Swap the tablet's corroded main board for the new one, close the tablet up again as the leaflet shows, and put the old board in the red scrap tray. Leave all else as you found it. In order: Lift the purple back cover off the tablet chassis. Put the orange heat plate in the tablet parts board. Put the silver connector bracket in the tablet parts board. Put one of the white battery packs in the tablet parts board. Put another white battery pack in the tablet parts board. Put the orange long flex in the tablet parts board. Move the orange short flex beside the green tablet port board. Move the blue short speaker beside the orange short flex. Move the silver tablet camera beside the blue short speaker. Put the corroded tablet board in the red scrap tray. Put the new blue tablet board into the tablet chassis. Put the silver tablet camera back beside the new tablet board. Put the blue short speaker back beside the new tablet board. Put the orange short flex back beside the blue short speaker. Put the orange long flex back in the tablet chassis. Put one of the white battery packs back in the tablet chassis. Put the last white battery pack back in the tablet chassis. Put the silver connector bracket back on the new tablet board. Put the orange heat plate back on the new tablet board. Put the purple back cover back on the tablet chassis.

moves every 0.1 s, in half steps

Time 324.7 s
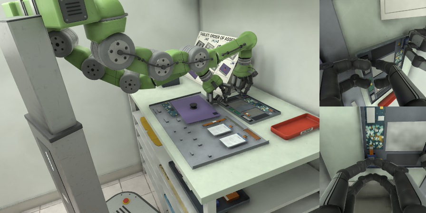C527 R589627522498600509407501464001t519491647i518508647m482505645r482495645e525564476 L564630506553585499583448518000t500500647i518489608m482489608r482511609e455591507

hold
hold
R500500500
hold
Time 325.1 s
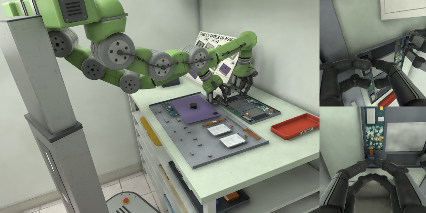C527 R589627522498600509407502464001t519491647i518508647m482505645r482495645e525564476 L564630506553585499583448518000t500500647i518489608m482489608r482511609e455591507

hold
hold
R499496498 Lt504495498
R500492494
R505492483
